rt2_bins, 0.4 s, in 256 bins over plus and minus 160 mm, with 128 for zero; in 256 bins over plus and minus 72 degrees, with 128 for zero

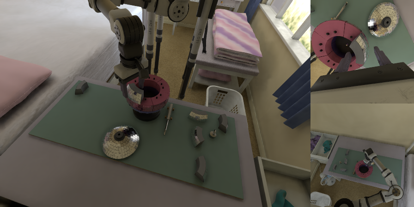R 694 -63 204, 0 0 -100, 86 -50 0, 68. Base. Camera 1069 97 604, -64 -12 -76, -26 96 7

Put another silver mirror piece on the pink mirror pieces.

0 128 128 149 128 128 128 97 128 128 128
